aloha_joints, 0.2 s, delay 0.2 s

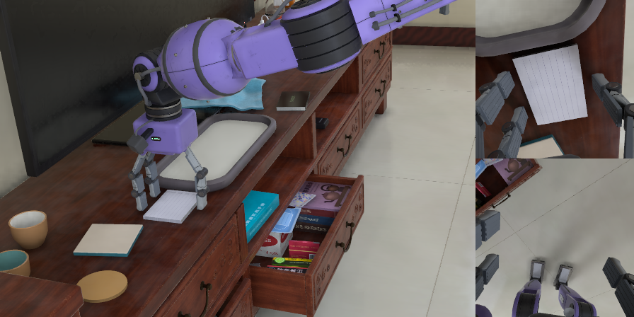R joints 116 38 -56 104 -102 108 -93, 582 81 489, 0 0 -100, 0 -100 0, 128. L joints 11 77 25 69 82 -74 -68, 434 715 295, 0 0 -100, -69 -72 0, 95. Torso joints 80. Camera -757 1048 924, 85 -33 -41, -39 -92 -8
[0.188, 1.344, 0.433, 1.199, 1.437, -1.293, -1.186, 0.74, 2.019, 0.659, -0.975, 1.819, -1.786, 1.880, -1.618, 1.00, 0.080]

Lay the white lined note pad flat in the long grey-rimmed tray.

[0.185, 1.343, 0.436, 1.203, 1.436, -1.291, -1.185, 0.51, 2.019, 0.659, -0.975, 1.819, -1.786, 1.880, -1.619, 1.00, 0.080]
